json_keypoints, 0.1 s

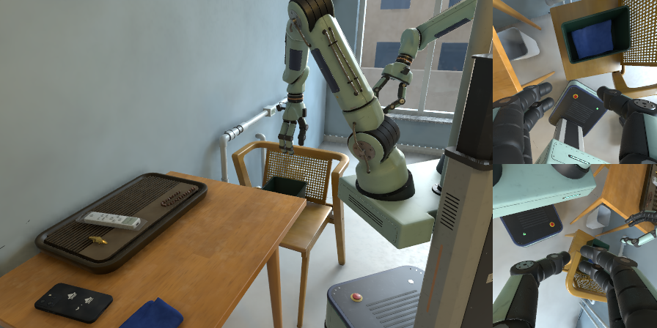R 380 -45 993, -12 49 -86, 45 80 39, 16, tips 0 -19 176, 15 19 178, -15 19 178. L 432 304 868, 0 0 -100, 58 -82 0, 79, tips 0 51 177, 15 -50 178, -15 -50 178. Camera -782 873 1384, 87 -26 -41, -30 -95 -4
{"right": {"points": [394.8, -104.0, 1096.7, 372.1, -59.7, 986.0, 388.1, -31.1, 999.9], "thumb": [0.0, -19.4, 176.3], "index": [15.2, 18.6, 178.0], "middle": [-15.2, 18.7, 178.0]}, "left": {"points": [431.9, 304.8, 987.5, 460.2, 264.1, 867.6, 403.3, 344.8, 867.4], "thumb": [0.0, 51.3, 176.7], "index": [15.2, -49.8, 178.2], "middle": [-15.2, -50.2, 178.1]}}

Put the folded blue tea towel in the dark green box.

{"done": true}
